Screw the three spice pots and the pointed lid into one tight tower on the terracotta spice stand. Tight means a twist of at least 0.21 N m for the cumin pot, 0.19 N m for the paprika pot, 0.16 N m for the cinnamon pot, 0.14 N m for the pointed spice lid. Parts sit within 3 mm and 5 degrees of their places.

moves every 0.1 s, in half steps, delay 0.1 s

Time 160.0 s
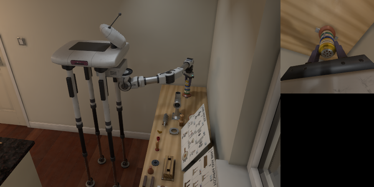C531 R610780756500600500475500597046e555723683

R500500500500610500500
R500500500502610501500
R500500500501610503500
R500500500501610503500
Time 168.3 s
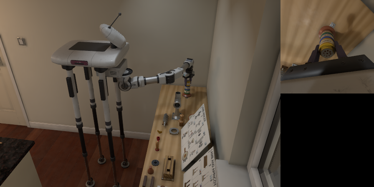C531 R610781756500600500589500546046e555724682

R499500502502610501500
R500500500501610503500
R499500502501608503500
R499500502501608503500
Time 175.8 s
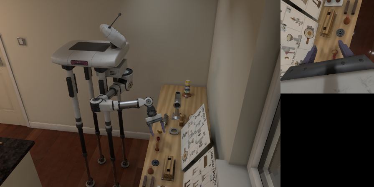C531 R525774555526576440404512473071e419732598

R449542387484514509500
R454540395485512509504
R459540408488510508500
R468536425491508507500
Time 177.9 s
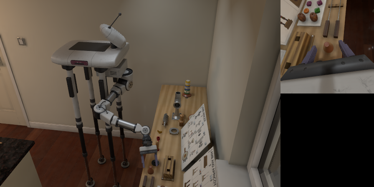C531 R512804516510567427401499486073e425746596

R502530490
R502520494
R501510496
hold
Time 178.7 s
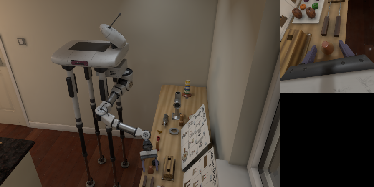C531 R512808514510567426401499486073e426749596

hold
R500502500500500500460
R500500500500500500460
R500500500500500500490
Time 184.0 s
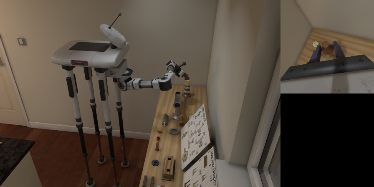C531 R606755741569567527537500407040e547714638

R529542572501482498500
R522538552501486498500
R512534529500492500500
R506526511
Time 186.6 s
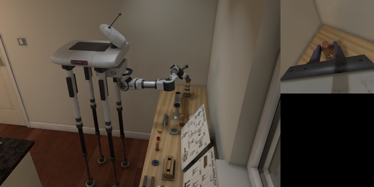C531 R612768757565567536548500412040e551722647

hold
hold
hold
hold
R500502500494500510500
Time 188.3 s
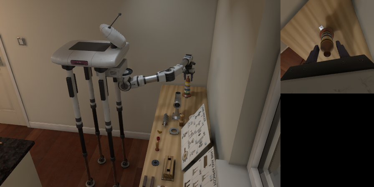C531 R610770756506600504593496463056e555717679

R500500500493396497500
R501500498492396499500
R500500500494396500500
R500500500494396500500
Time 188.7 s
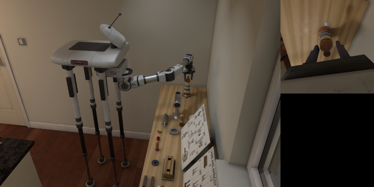C531 R610770756504600502596495529056e555718680

R500500500494394498500
R498500499496394499500
R498500499496396500500
R500500500496396500500
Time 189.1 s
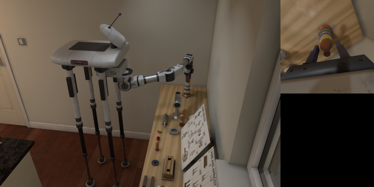C531 R610770756503600502547497588056e555718681

R500500500496396500500
R500500500496398500500
R500500500497404501500
R500502500497416501500
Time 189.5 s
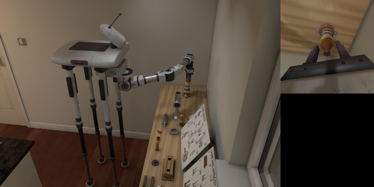C531 R610770756501600501465500594056e555719683

R498502499497432501500
R498500499500460500500
R500498500500486500500
hold
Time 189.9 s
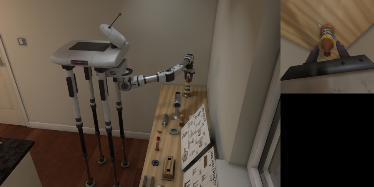C531 R610770756500600500437500578056e555719683

hold
R500502500500502500478
hold
R500500500500500500500
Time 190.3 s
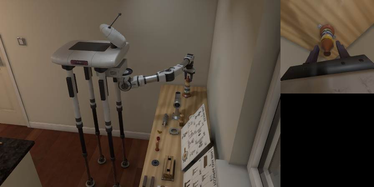C531 R610770756500600500438500578054e555719684

hold
hold
hold
R500500500500508500493
R500500500500546500504
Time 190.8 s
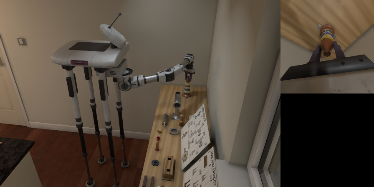C531 R610770756500600500438500578040e555719684

R500500500500586500500
R500500500502604501500
R500500500502608501500
R499500502502610501500
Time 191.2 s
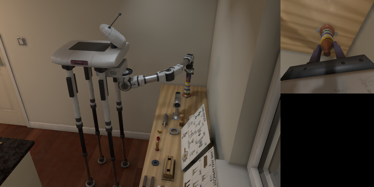C531 R610770756500600500495500600040e555719683

R499500502502610501500
R499500502502610501500
R501500503502610501500
R501500503502610501500
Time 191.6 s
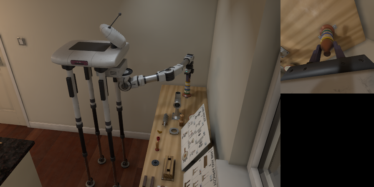C531 R610770756500600499569501572040e555718684

R501500503503610499500
R501500503503610499500e501504496
R501500503503610499500
R503500503503610499500
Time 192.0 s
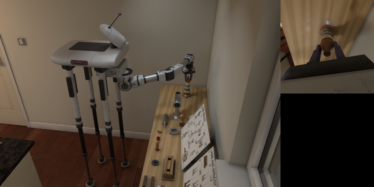C531 R610770755500600499600500509040e555718684

R503500503503610499500
R503500503503610499500
R503500503503610499500
R503500503501610498500
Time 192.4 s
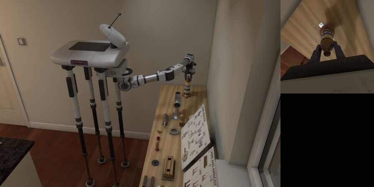C531 R609770756499600499575500434040e555717684

R503500503501610498500
R505500504503610499500
R506500502503610499500
R504500501501610498500
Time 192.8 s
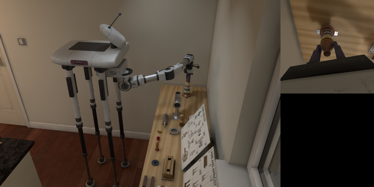C531 R609770756499600499493499400040e554716684

R504500501501610498500
R504500501503610499500
R504500500503610499500
R504500500501610498500
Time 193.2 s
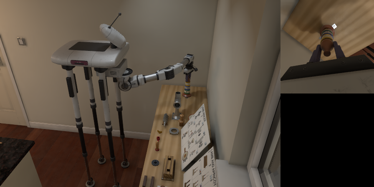C531 R609770756500600500423500437040e554715684

R504500500500610500500
R503500499503610499500
R503500499501604498500
R503500499500566500500
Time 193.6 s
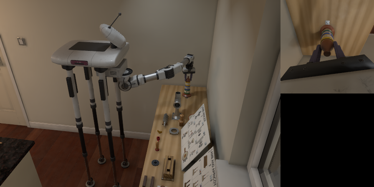C531 R610770756500600500400500503040e554714684

R502500501500524500500
hold
hold
R501500498501500498515
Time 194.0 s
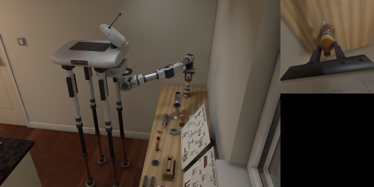C531 R610770756500600500405500531040e554713684

R501500498500500500513
R502500501500500500500
hold
R500500500
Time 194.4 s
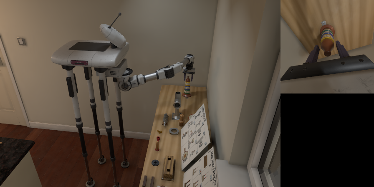C531 R610771756500600500405500531055e554713684

hold
R500500500500474500500
R500500500500426500500
R500500500500392500500
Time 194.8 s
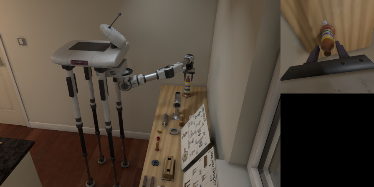C531 R610770756500600500402500517053e554713684

R501500498501382498500
R500500500499380497500
R500500500498380499500
R499500502498380499500
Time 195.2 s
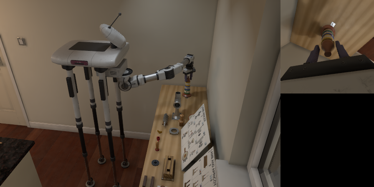C531 R610770756500600500431500427053e554715684

R500502500500382500500
R500500500500382500500
R500500500500380500500
R500500500501380498500
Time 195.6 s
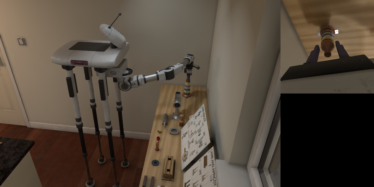C531 R610770756500600500512500401053e554716684

R500500500501380498500
R500500500500380500500
R500500500498380499500
R500500500499380497500
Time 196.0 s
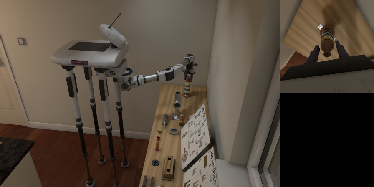C531 R610770756500600500585500447053e555717684

R500500500501382498500
R500500500500382500500
R500500500500380500500
R500500500498380499500
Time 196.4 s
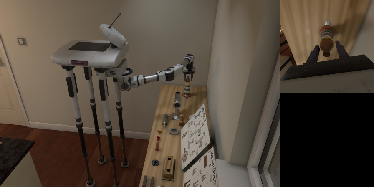C531 R610770756500600500595500532053e555718683

R500500500498380499500
R500500500500380500500
R500500500500380500500
R500500500498380499500
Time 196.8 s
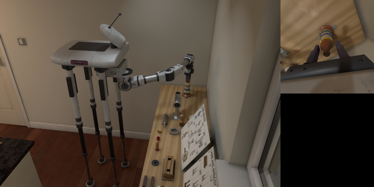C531 R610770756500600500535500594053e555719683

R500500500498380499500
R500500500500382500500
R500500500500382500500
R500500500500406500500
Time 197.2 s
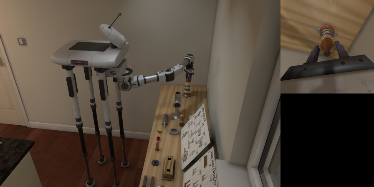C531 R610770756500600500459500591053e555720684

R500500500500454500500
hold
hold
R500500500500500500481
hold
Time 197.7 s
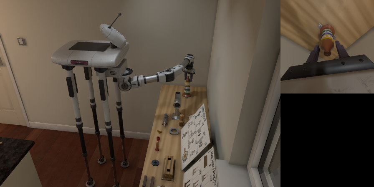C531 R610770756500600500433500574053e555720684

hold
hold
hold
hold
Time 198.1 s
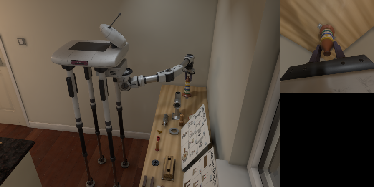C531 R610770756500600500433500574040e555720684

R500500500500508500492
R500500500500546500500
R500500500500586500500
R500500500500604500500
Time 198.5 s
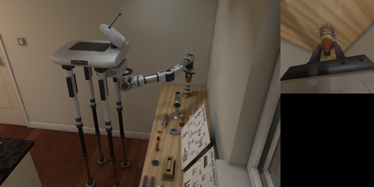C531 R610770756500600500451500587040e555720684

R500500500502608501500
R500500500502610501500
R499500502502610501500
R499500502502610501500
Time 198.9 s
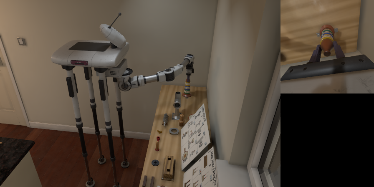C531 R610771756500600500539500592040e555719684

R499500502502610501500
R501500503502610501500
R501500503502610501500e499502497
R501500503503610499500
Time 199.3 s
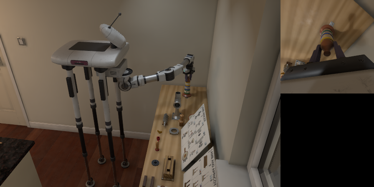C531 R610771755500600499594501535040e555718684

R501502503503608499500
R501502503503608499500
R503502503503610499500
R503502503502610501500
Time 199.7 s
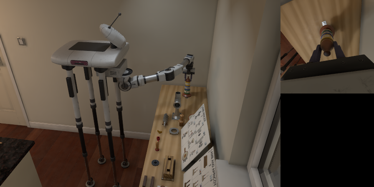C531 R609771755500600500590500456040e555718683

R503502503500610500500
R503502503500610500500
R503502503503610499500
R503502503503610499500
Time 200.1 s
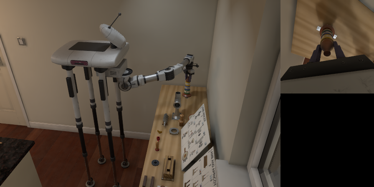C531 R609771756500600499530500405040e555717684

R506502502503610499500
R506502502502610501500
R504502501503610499500
R504502501501610498500
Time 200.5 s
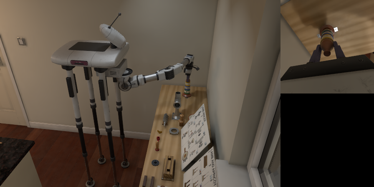C531 R609771756500600500451499413040e554715684

R504502501501610498500
R504502500501610498500
R504502500503608499500
R504502500503596499500e501500496
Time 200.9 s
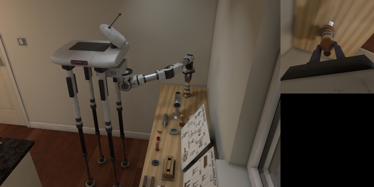C531 R609771756500600500403500475040e554714684

R503502499500582500500
R503502499500564500500
R503502499500546500500
R501500498500528500500
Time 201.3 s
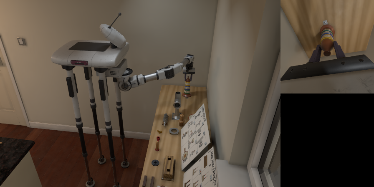C531 R610771756500600500402500520041e554714684

hold
hold
R502500501500502500517
hold
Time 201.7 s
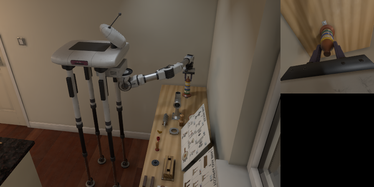C531 R610771756500600500403500525040e554714684

hold
hold
R500498500501498498500
R500490500501478498500
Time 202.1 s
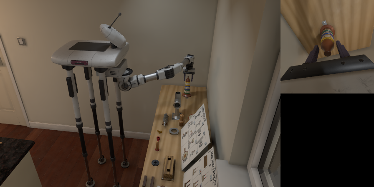C531 R610771756500600500403500525057e554714684

R500478500500454500500
R500464500500428500500
R498456499499412497503
R497454497500404494500
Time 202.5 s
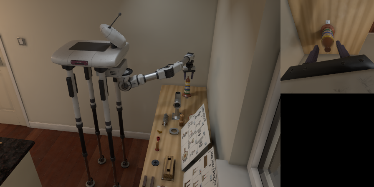C531 R610764756501600501403501477057e553711684

R493460495502402490512
R490470494504410480500
R484480491506420470514
R480488490506430464500
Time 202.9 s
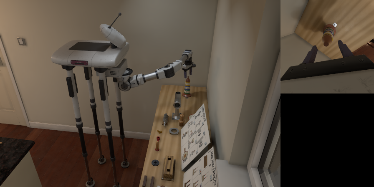C531 R608758755513599507439513422077e553707673

R479492487506436459506
R477494488503440456500e486496410
R475494488501442455504e483496418
R477492488496444455500e480492427
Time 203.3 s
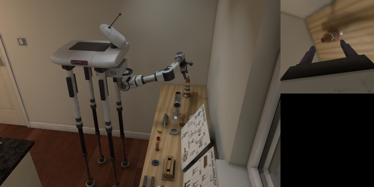C531 R603756752538590520487527404087e550705654

R477492487492446451500
R477494488490450451500
R477494488488456454500
R478494489487464458500
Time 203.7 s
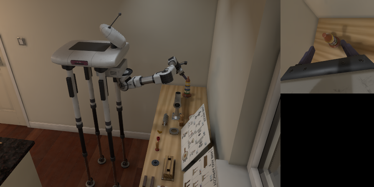C531 R598755749558575532532516406087e545702642

R480494490488472465504e487506467
R481496488491480475500e495526470
R481498488494488483500e495522474
R488498493497494490497
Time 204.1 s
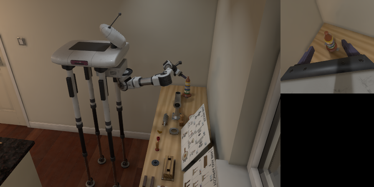C531 R594754747566565537548501412091e543705635

R494498498
hold
hold
hold
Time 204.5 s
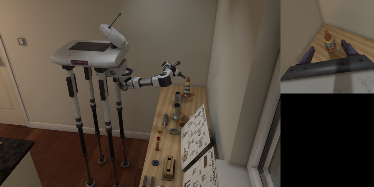C531 R593753746567564538549500413088e542705634

hold
hold
hold
hold
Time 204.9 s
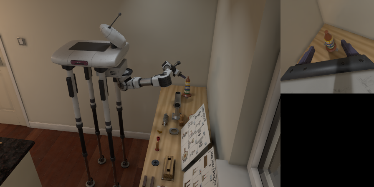C531 R593753746567564538549500413088e542705635

hold
hold
hold
